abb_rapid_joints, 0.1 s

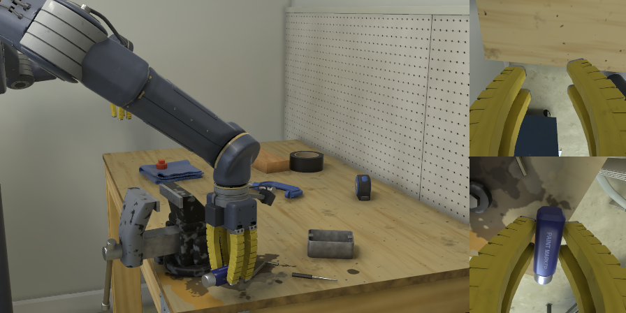R joints 39 82 -74 89 101 -64 17, 383 -666 47, 0 1 -100, 13 -99 -1, 25. L joints 36 50 -29 96 108 -133 74, 553 458 161, 0 0 -100, 1 -100 0, 43. Camera -116 -1592 531, 47 85 -24, 88 -48 -1
T_ROB_R: MoveAbsJ [38.9,82.4,-74.4,89.2,101.3,-64.4,17.4], vmax, fine, tool0;
T_ROB_R: g_MoveTo 24.5;
T_ROB_L: MoveAbsJ [35.5,50.5,-29.4,96.4,108.1,-132.7,73.8], vmax, fine, tool0;
T_ROB_L: g_MoveTo 42.8;

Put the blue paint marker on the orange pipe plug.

T_ROB_R: MoveAbsJ [44.4,81.5,-77.4,87.4,103.1,-67.3,17.4], vmax, fine, tool0;
T_ROB_R: g_MoveTo 15.9;
T_ROB_L: g_MoveTo 41.7;
